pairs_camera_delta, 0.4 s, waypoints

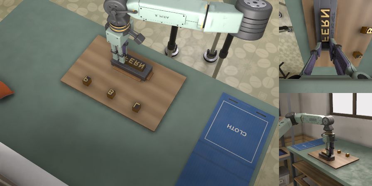R -62 -137 1055, -1 48 88, -51 75 -42, 23. Camera 926, 1 -48 -88

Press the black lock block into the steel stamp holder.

position x=-1 y=+2 z=+2 rotation rx=+0.0 ry=-0.1 rz=+0.2 grip=-8
